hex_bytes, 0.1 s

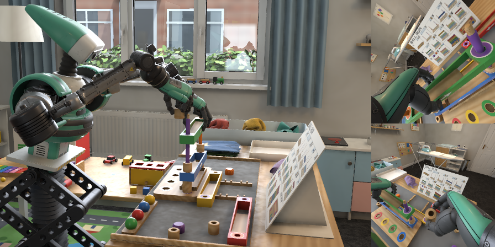R -15 215 1338, -1 85 53, 100 -1 2, 15, tips 15 26 124, 16 65 125, 7 45 63, -10 43 56, -22 42 51. L 40 316 1608, 2 97 23, -98 -3 20, 45, tips 15 -18 124, 23 -77 126, 6 -77 125, -10 -43 56, -22 -42 51. Base. Camera 549, 0 19 98, 100 -1 0

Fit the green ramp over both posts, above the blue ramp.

800800800800800800FFF8008008008008008008008008008008008008008008008007F8820800800800B11800800800800800800800800800800800800800800800800800800
